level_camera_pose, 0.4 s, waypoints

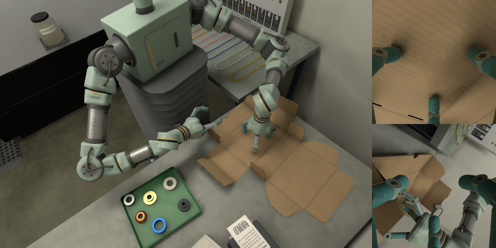R 20 762 575, 70 34 63, 25 -94 23, 74, tips 0 -45 147, 39 22 147, -38 22 146. L 206 852 520, -1 100 0, 98 1 21, 96, tips 0 56 146, 49 -28 146, -48 -28 146. Base. Camera 869, -9 80 59, 99 12 0
R505691394570534563525406523074t500500500i500500500m500500500 L552713380499600500598501521096t500500500i500500500m500500500 B500500500

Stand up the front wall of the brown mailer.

R513684385570534563525406523074t500501500 L552715380500600500598500521098t500500501i500499501m497499501
